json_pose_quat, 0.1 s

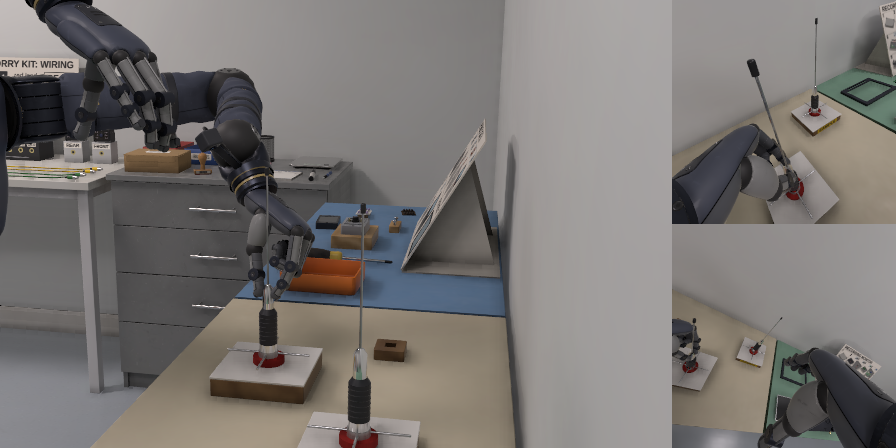R 509 -60 348, 0 0 -100, 100 0 0, 96, tips 15 -12 123, 21 106 124, 4 106 125, -13 107 122, -28 104 102. L 563 141 129, 2 -43 -90, -100 -6 1, 1, tips 16 -34 124, 16 -58 125, 6 -44 65, -10 -41 57, -21 -40 52. Camera 1082 -709 450, -43 87 -23, 89 45 1
{"right": {"position": [0.509, -0.060, 0.348], "rotation": [0.000, -0.707, -0.707, 0.000], "gripper": 0.096, "thumb": [0.015, -0.012, 0.123], "index": [0.021, 0.106, 0.124], "middle": [0.004, 0.106, 0.125], "ring": [-0.013, 0.107, 0.122], "little": [-0.028, 0.104, 0.102]}, "left": {"position": [0.563, 0.141, 0.129], "rotation": [0.155, 0.710, -0.668, 0.159], "gripper": 0.001, "thumb": [0.016, -0.034, 0.124], "index": [0.016, -0.058, 0.125], "middle": [0.006, -0.044, 0.065], "ring": [-0.010, -0.041, 0.057], "little": [-0.021, -0.040, 0.052]}}

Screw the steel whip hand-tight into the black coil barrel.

{"right": {"position": [0.509, -0.060, 0.349]}, "left": {"position": [0.563, 0.141, 0.128], "rotation": [0.177, 0.620, -0.751, 0.141], "gripper": 0.000, "thumb": [0.017, -0.052, 0.119], "index": [0.019, -0.041, 0.119], "middle": [0.006, -0.045, 0.063]}}
